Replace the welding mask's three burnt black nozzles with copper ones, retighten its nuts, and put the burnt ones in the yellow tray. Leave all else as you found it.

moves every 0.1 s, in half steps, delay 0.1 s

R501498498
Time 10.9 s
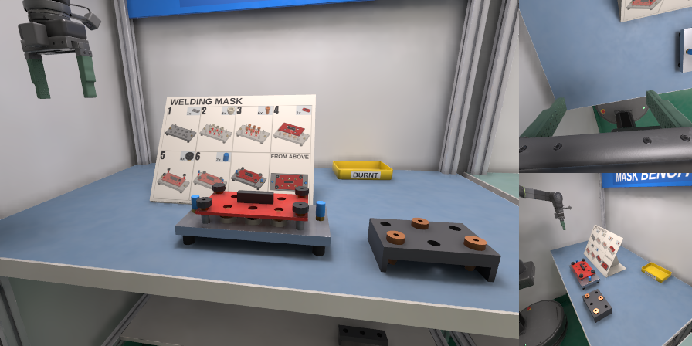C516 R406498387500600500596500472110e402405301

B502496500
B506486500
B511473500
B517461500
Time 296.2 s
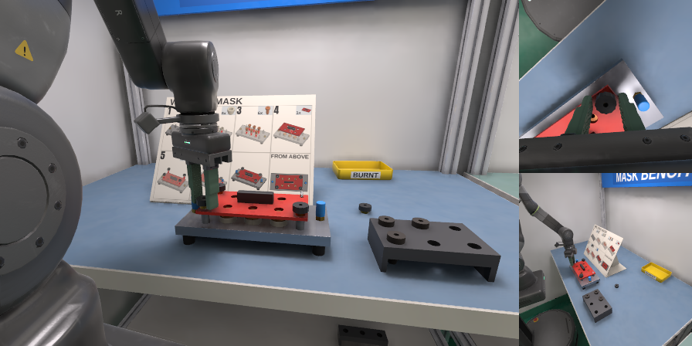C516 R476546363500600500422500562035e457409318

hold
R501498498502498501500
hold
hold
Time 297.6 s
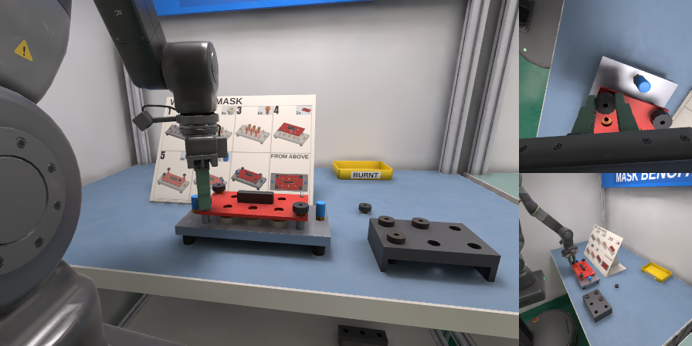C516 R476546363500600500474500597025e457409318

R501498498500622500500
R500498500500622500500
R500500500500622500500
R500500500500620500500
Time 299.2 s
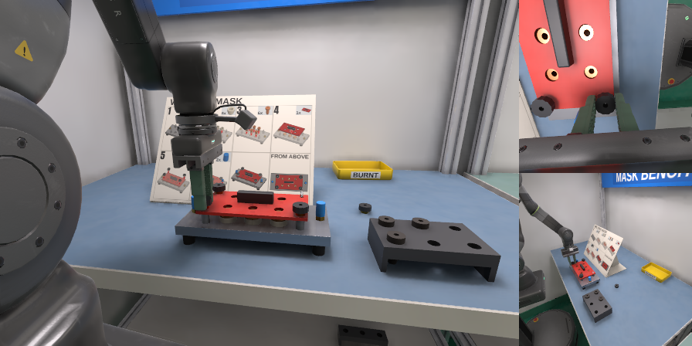C516 R475546363500600500473500404025e457409318

R501500498500618500500
R501500498500602500500
R501500498500578500510
R501500498500544500500
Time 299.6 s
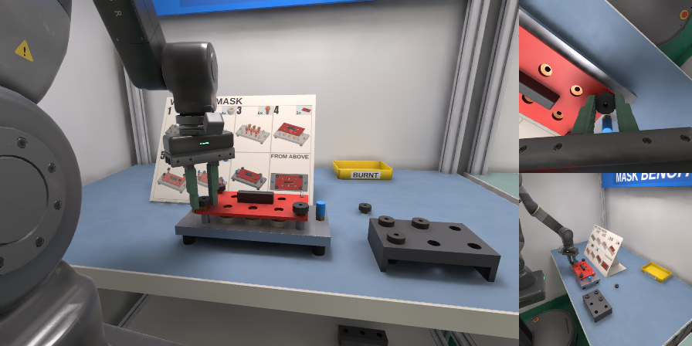C516 R475546363500600500412500452025e457409318

R501498498500516500500
hold
hold
R500500500
hold
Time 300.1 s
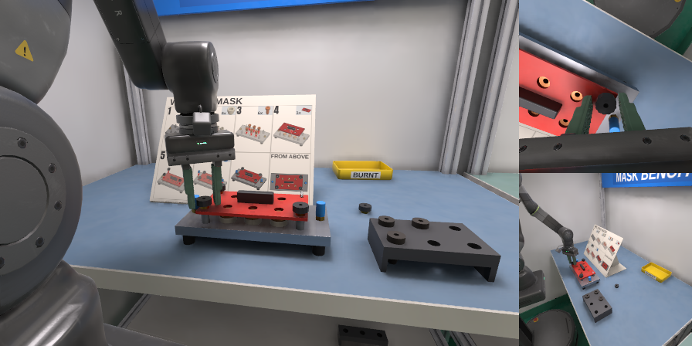C516 R476546363500600500407500464035e457409318

hold
hold
R501500498500470500500
R501500498500438500500
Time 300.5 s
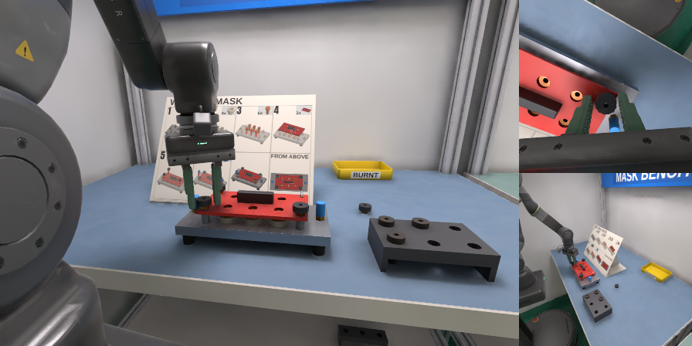C516 R476546363500600500408500462035e457409318

R498500499500410500500
R498498499500390500500
R499498497500380500500
R501498498502378501500
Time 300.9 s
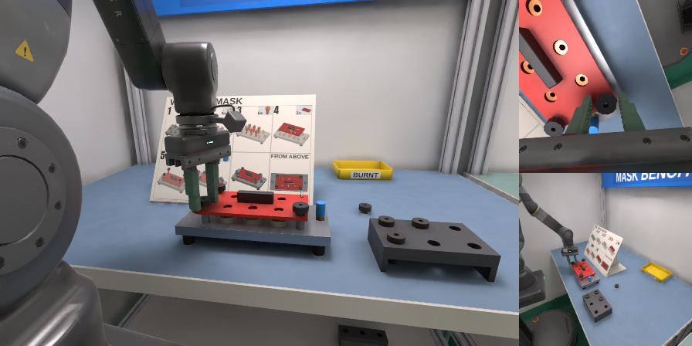C516 R476546363500600500454500411035e457409318

R500500500500380500500
R500500500500380500500
R498500499500378500500
R501500498500378500500
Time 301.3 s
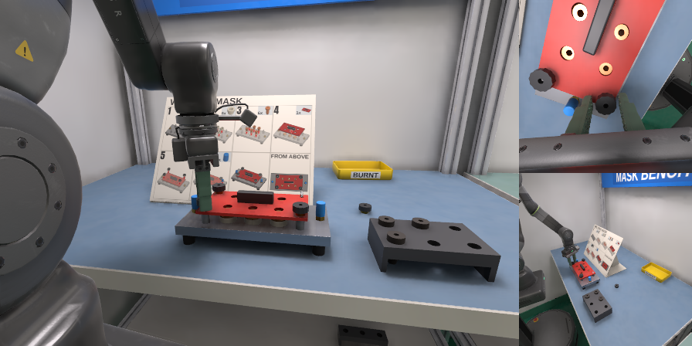C516 R476546363500600500541500409035e457409318

R501500498500380500500
R501498498500380500500
R499498497500378500500
R499500497498378499500
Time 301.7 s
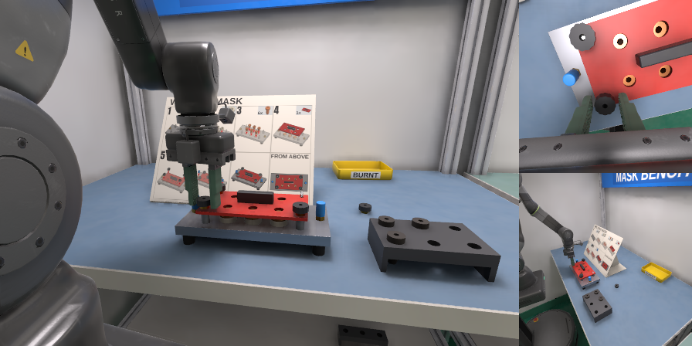C516 R476546363500600500597500474035e457409318

R500500500498380499500
R500500500500380500500
R500498500500378500500
R501498498500378500500
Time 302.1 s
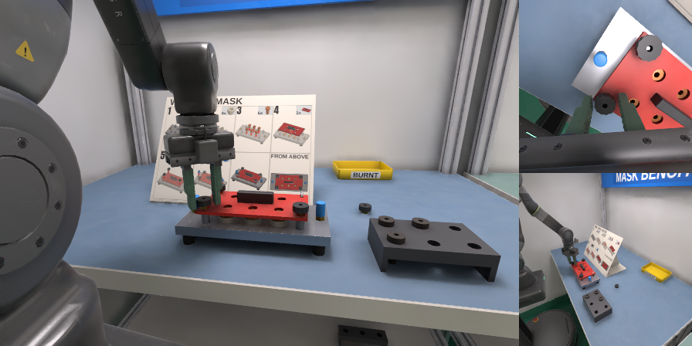C516 R476547363500600500581500559035e457409319

R500500500500380500500
R500500500500380500500
R499500497500378500500
R499498497500378500500
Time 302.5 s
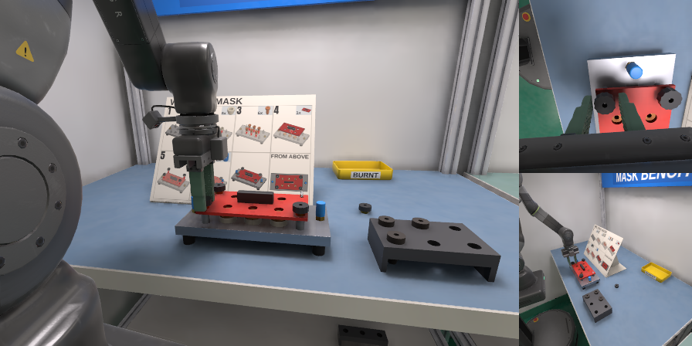C516 R476546363500600500505500600035e457409319

R501498498500380500500
R500500500500382500500
R500500500500398500500
R499500497500422500465
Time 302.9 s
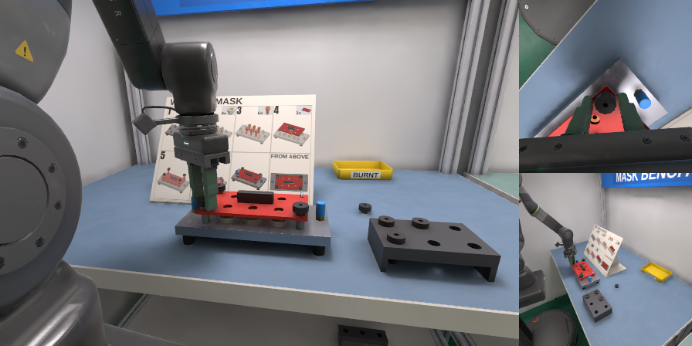C516 R476547363501600500427501568035e457409318

R499498497502456501500
hold
R500500500500498500500
hold
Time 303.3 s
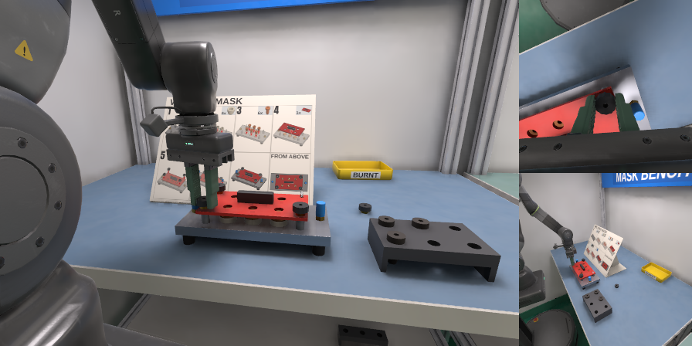C516 R475546363500600500411500545026e457409318

hold
R501500498500530500500
R501500498500564500500
R501500498500592500500
R501500498500610500500
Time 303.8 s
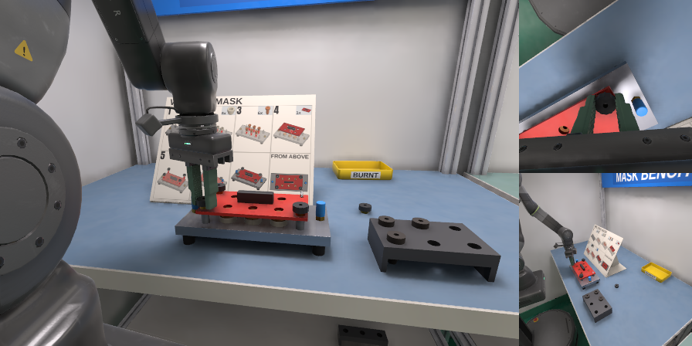C516 R475546363500600500423500564026e457409318

R501500498500618500500
R501500498500620500500
R501500498500622500500
R501500498500622500500
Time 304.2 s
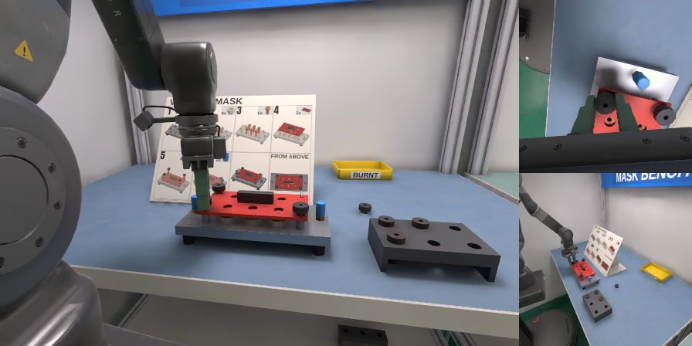C516 R475546363501600500496500600026e457409318

R501500498500620500500
R501500498500620500500
R501500498500622500500
R501500498500622500500
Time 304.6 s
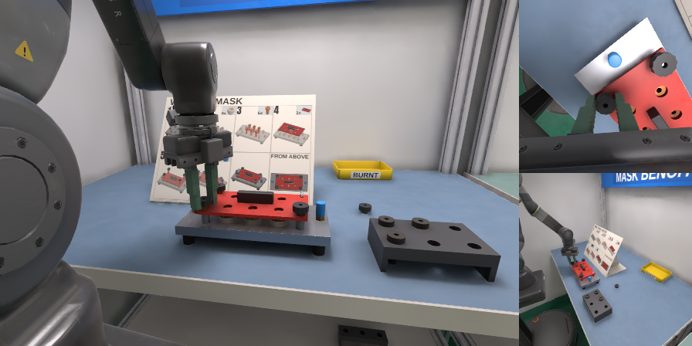C516 R475547363500600500575500566026e457409318

R501500498500622500500
R501500498500622500500
R501500498500620500500
R501500498500620500500
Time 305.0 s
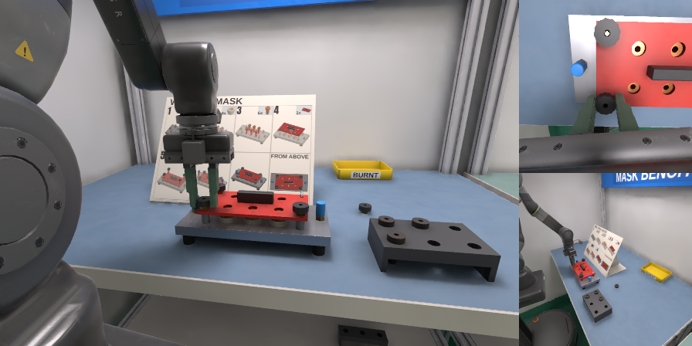C516 R475547363500600500598500482026e457409319

R501500498500622500500
R501500498500622500500
R501500498500622500500
R501500498500620500500
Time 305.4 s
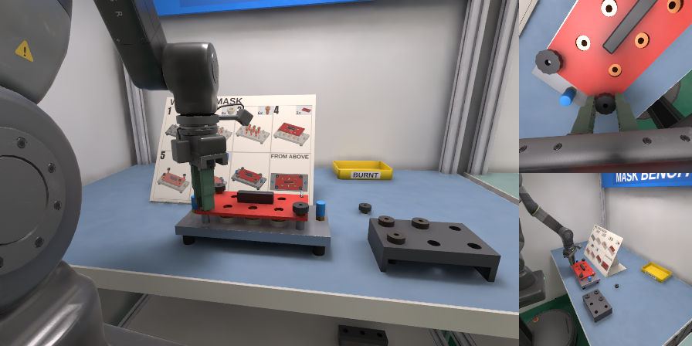C516 R475547363500600500548500412026e457409318

R501500498500620500500
R501500498500622500500
R501500498500622500500
R501500498500618500500
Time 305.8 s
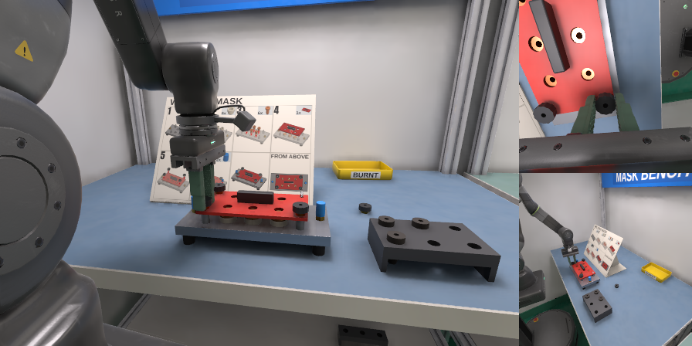C516 R475547363500600500462500408026e457409318

R501500498500600500500
R501500498500578500510
R501500498500546500509
hold
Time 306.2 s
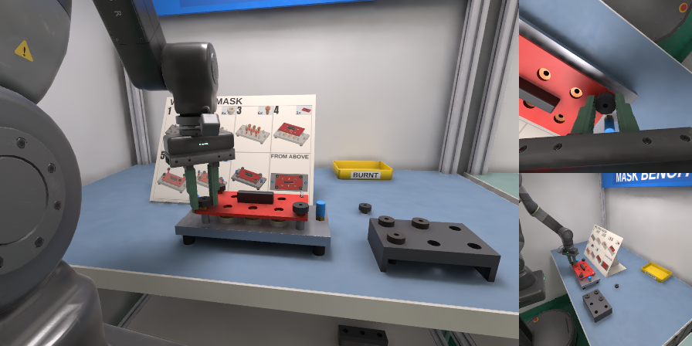C516 R475547363500600501410500457026e457409318

hold
hold
hold
R500498500
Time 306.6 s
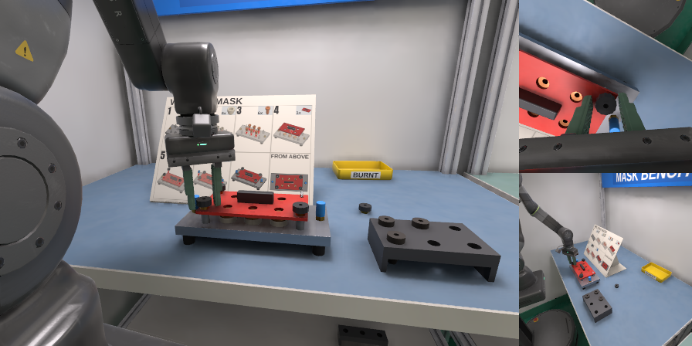C516 R476547363500600500407500464035e457409318

hold
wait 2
R498500499500470500500
R498500499500438500500
R501500498500408500500
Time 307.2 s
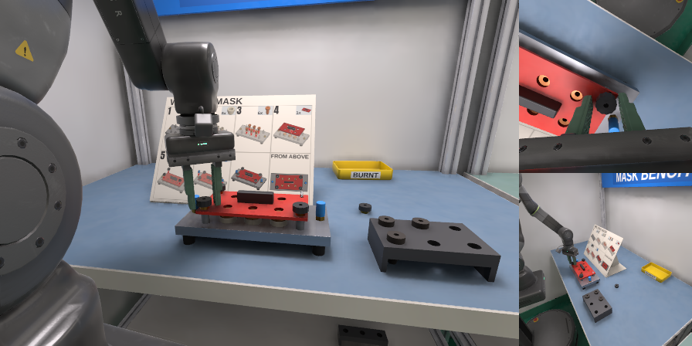C516 R476547363500600500410500457035e457409318

R501500498500390500500
R501498498500382500500
R498498499500380500500
R500500500500378500500
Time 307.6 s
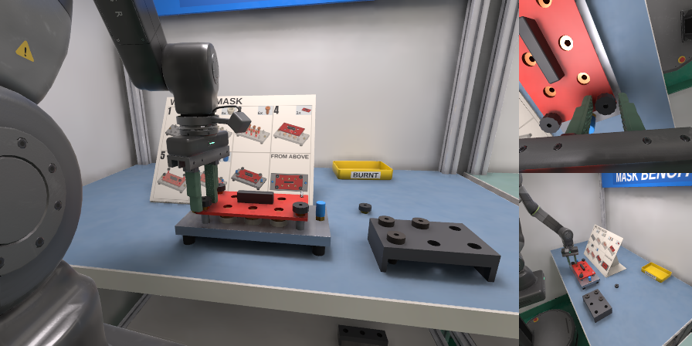C516 R476547363500600500464500407035e457409318

R500500500500378500500
R501500498500378500500
R499498497500380500500
R499498497500380500500
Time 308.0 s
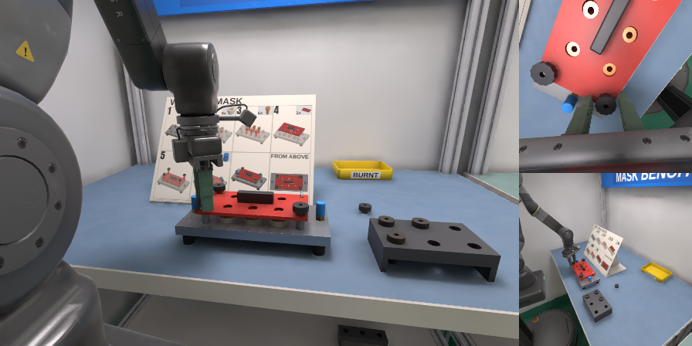C516 R476547363500600500551500414035e457409319

R500500500500378500500
R500500500500378500500
R500500500500380500500
R499498497500380500500
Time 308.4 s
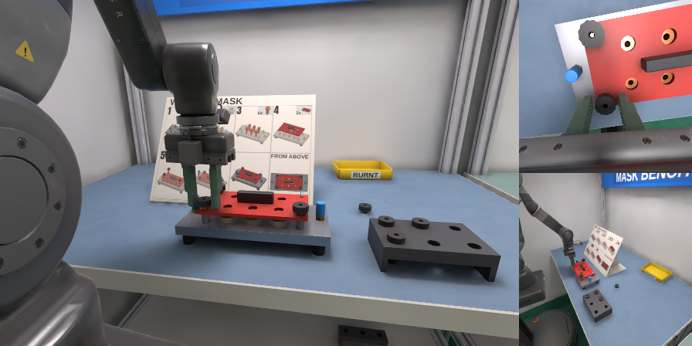C516 R476547363500600500599500486035e457409319

R501498498500378500500
R501500498500378500500
R500500500500380500500
R498500499500380500500
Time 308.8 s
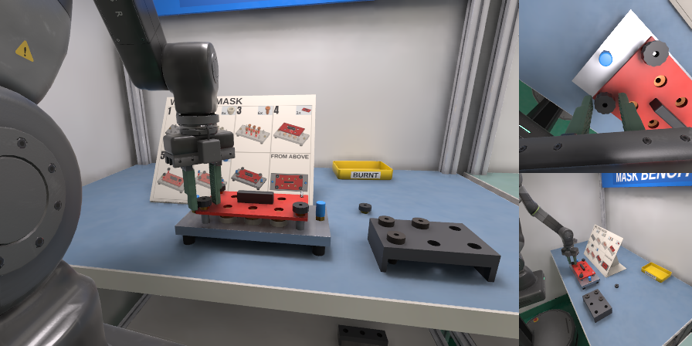C516 R476547363500600500573500568035e457409319

R498498499500378500500
R501498498500378500500
R501500498502380501500
R501500498502380501500
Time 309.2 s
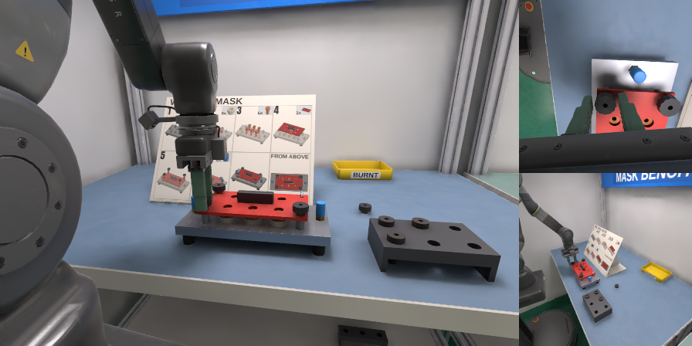C516 R476547363500600499493501600035e457409319

R501500498500382500500
R500498500500398500500
R498500499500422500465
R499500497500456500500
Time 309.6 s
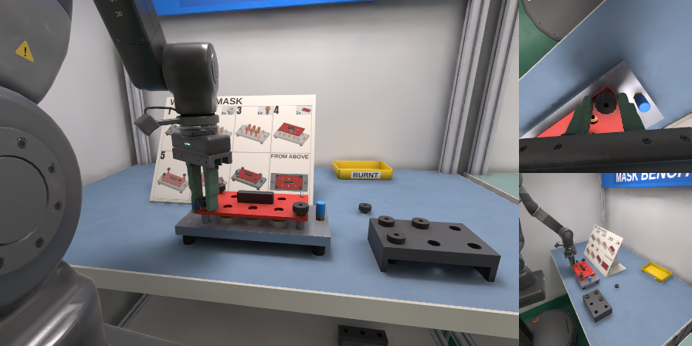C516 R476547363500600500422500562035e457409319

R499500497500484500500
R500498500
hold
hold
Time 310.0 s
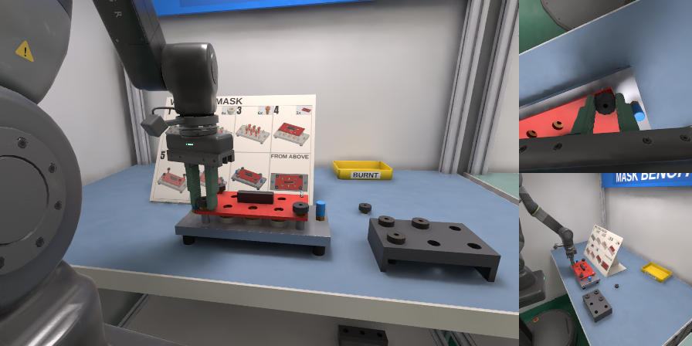C516 R475547363500600500411500545026e457409319

hold
hold
R501498498500530500500
R501498498500562500500
R501498498500592500500
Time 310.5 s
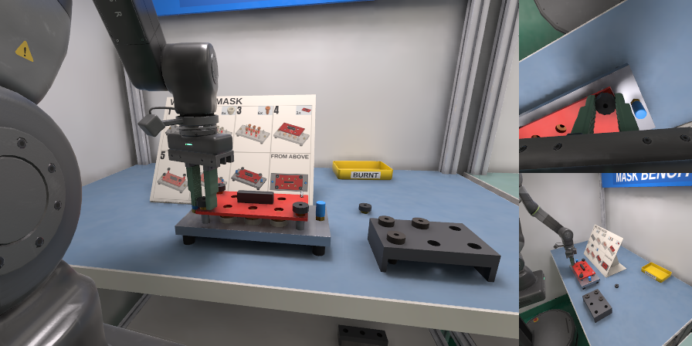C516 R475547363500600500418500558025e457409319

R501498498500610500500
R501498498500620500500
R501498498500622500500
R501498498500620500500
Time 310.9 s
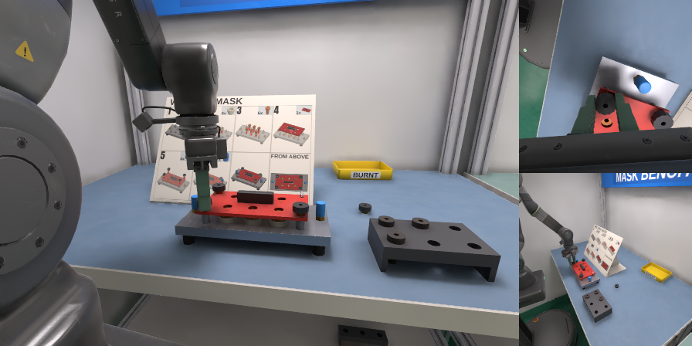C516 R475547363500600500486500599025e457409319

R501498498500620500500
R501498498500622500500
R501498498500622500500
R501498498500620500500
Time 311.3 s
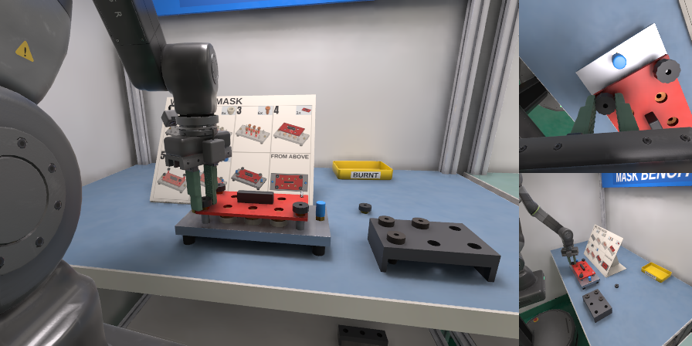C516 R475547363500600500568500573025e457409319

R501498498500620500500
R501498498500622500500
R501498498500622500500
R501498498500622500500
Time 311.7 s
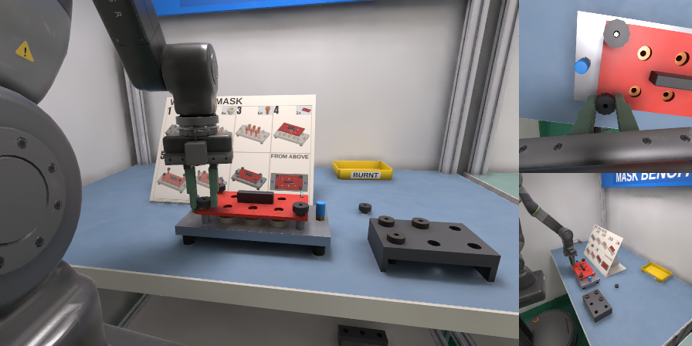C516 R475547363500600500600500493025e457409319

R501498498500622500500
R501498498500620500500
R501498498500620500500
R501498498500622500500
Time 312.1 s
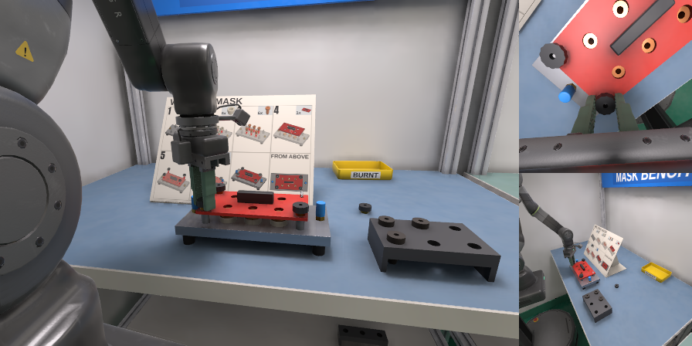C516 R476547363500600500558500418025e457409319

R501498498500622500500
R501498498500620500500
R501498498500620500500
R500498500500622500500
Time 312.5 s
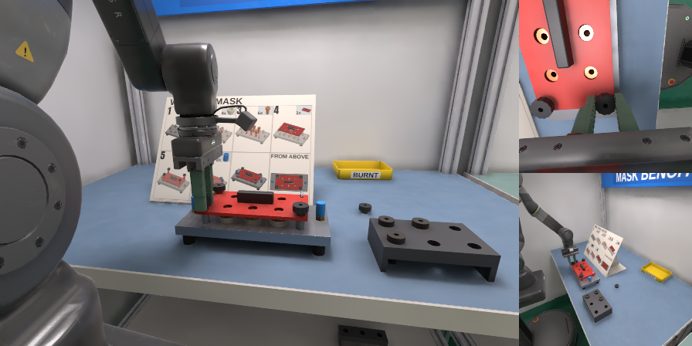C516 R476547363500600500473500404025e457409319

R500498500500618500500
R500498500500602500500
R500498500500580500510
R501498498500544500500
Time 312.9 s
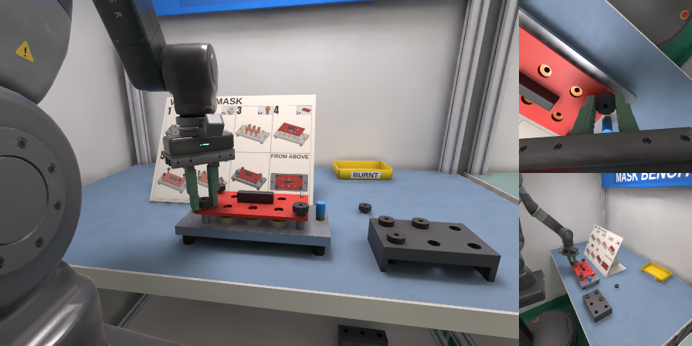C516 R476547363500600500412500452025e457409319

R501498498500516500500
hold
hold
hold
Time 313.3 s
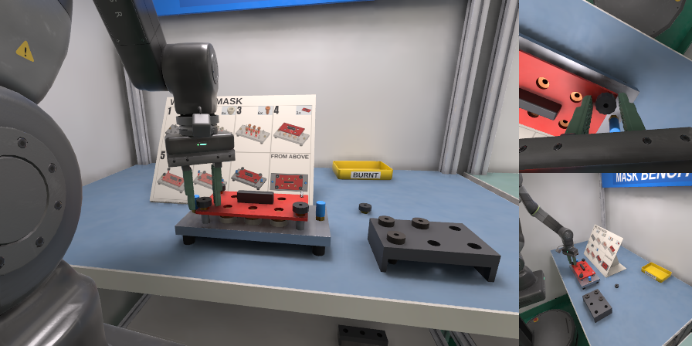C516 R476547363500600500407500464035e457409319

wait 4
R498500499
hold
hold
hold
R499500497500470500500
R499500497500436500500
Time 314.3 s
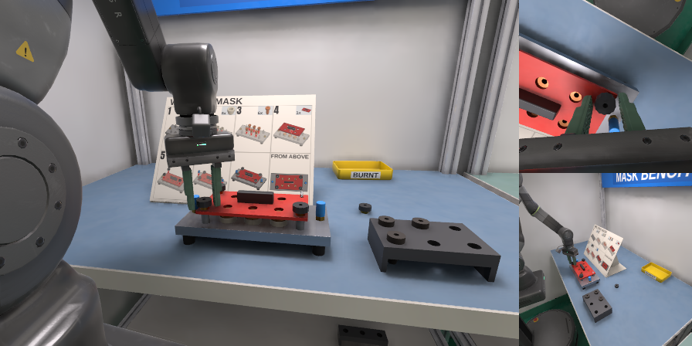C516 R475547363500600500407500464035e457409319

R501498498502408501500
R500498500502390501500
R500500500500382500500
R500500500500380500500
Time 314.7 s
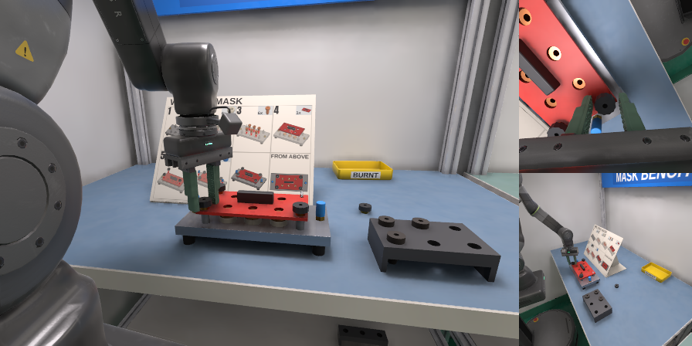C516 R475547363500600500436500423035e457409318

R501500498500378500500
R499498497500378500500
R499498497500378500500
R500498500500380500500
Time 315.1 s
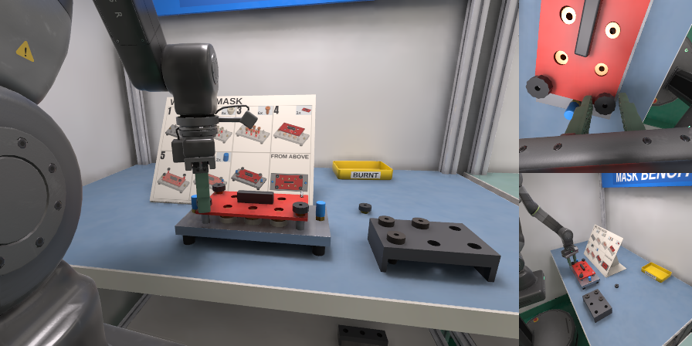C516 R476547363500600500520500402035e457409319

R500500500500380500500
R501500498500378500500
R501500498500378500500
R501500498500380500500
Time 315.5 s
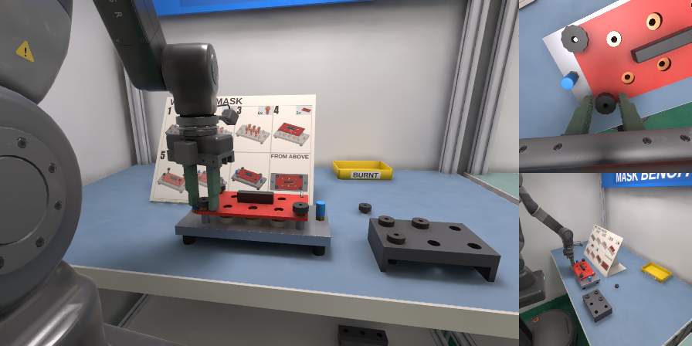C516 R475547363500600500593500464035e457409319

R498500499500380500500
R498498499500378500500
R501498498500378500500
R501500498500380500500
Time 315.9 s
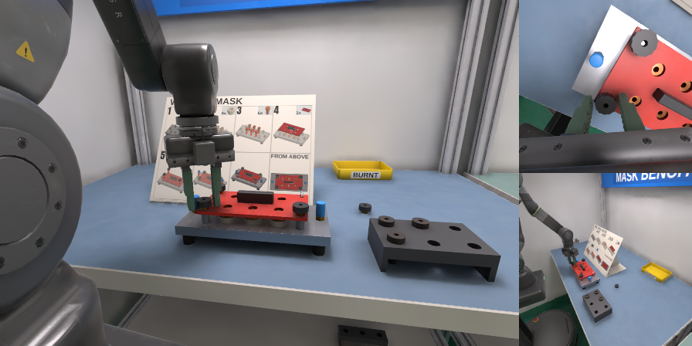C516 R475547363500600500587500550035e457409319

R500500500500380500500
R500500500500378500500
R501498498500378500500
R499498497502378501500
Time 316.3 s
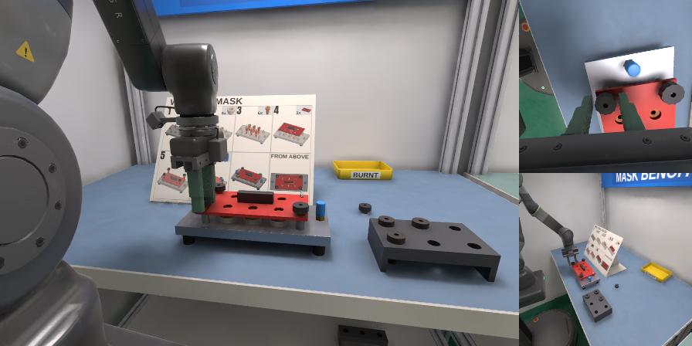C516 R476547363500600499515501599035e457409319

R498498499502380501500
R500500500500382500500
R500500500500398500500
R501500498500422500465
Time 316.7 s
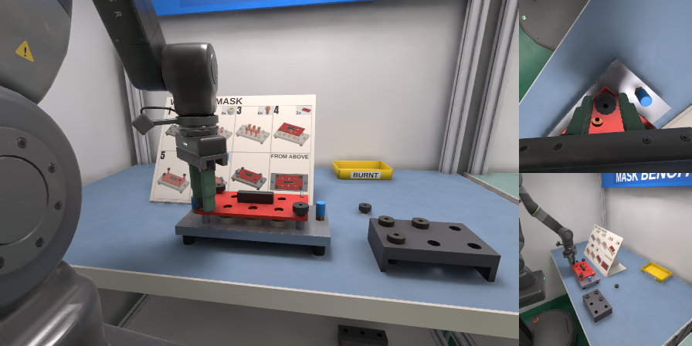C516 R475547363500600500433500574035e457409319

R501498498500456500500
hold
hold
hold
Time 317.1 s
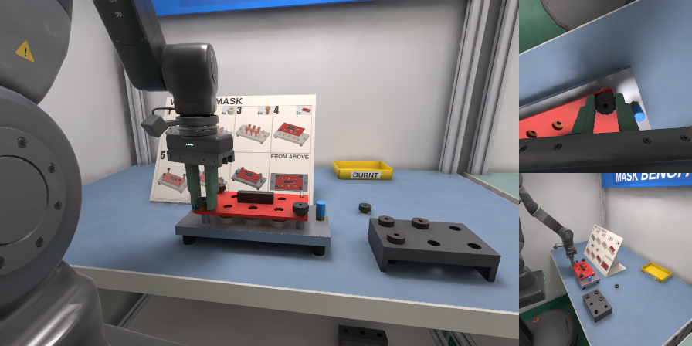C516 R475547363500600500411500545025e457409319

hold
R499500497500528500500
R499500497500558500500
R499500497500584500500
R499500497501602498500
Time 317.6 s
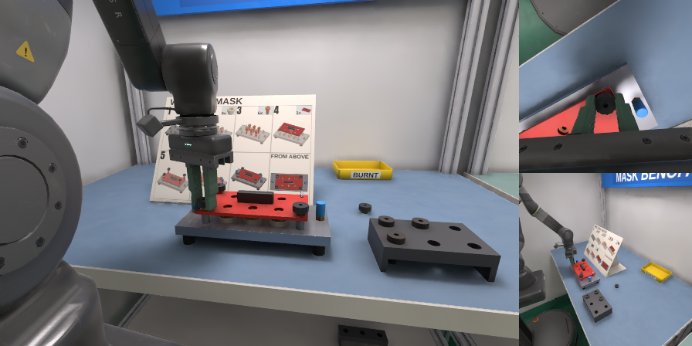C516 R475547363500600500422500562025e457409319

R499500497501610498500
R499500497500612500500
R499500497500612500500
R499500497500612500500
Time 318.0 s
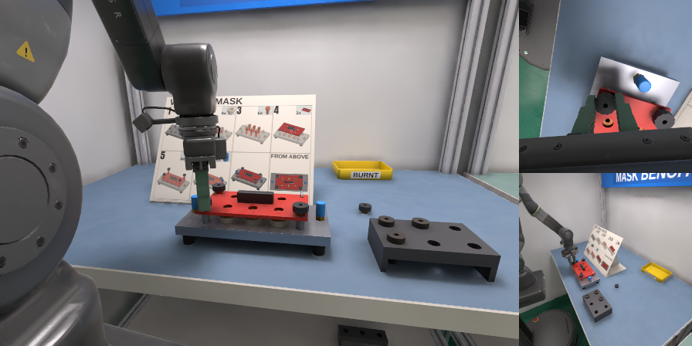C516 R475547363500600500488500599025e457409319

R499500497500614500500
R499500497500614500500
R499500497500612500500
R499500497500612500500
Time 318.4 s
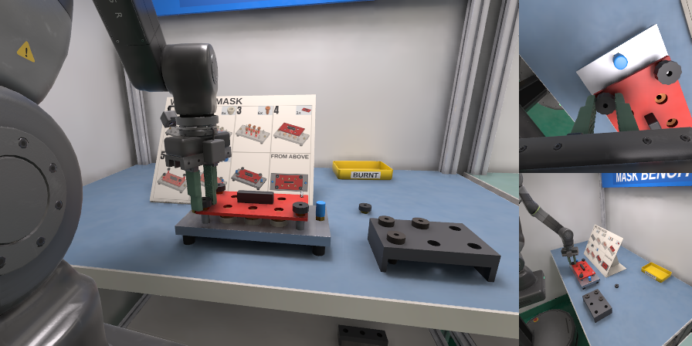C516 R475547363500600500557500582025e457409319

R499500497500612500500
R499500497500612500500
R499500497500614500500
R499500497500614500500
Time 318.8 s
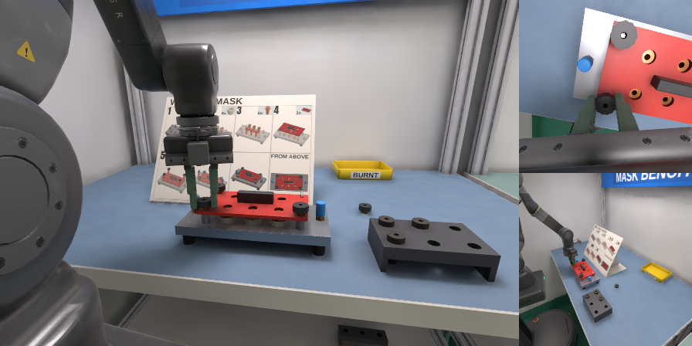C516 R475547363500600500600500503025e457409319

R499500497500612500500
R499500497498612499500
R499500497498612499500
R499500497498612499500
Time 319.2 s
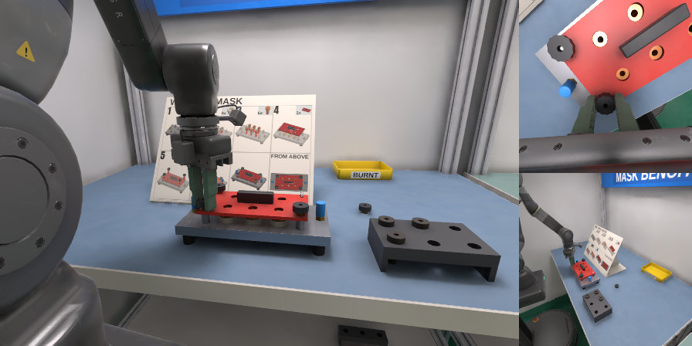C516 R475547363499600500570501428025e457409319

R499500497500614500500
R499500497500610500500
R499500497500594500500
R499500497500574500500
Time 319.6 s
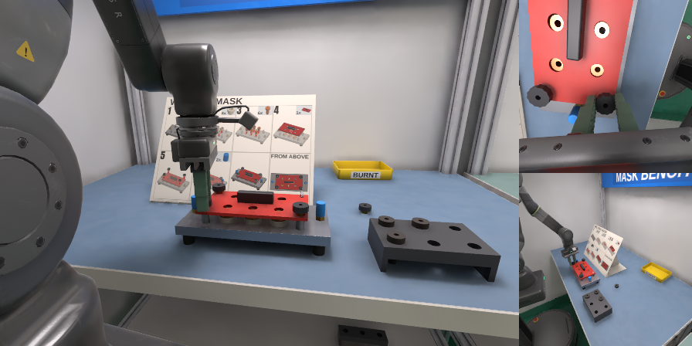C516 R475547363500600500495500400025e457409319

R499500497500544500500
hold
hold
hold
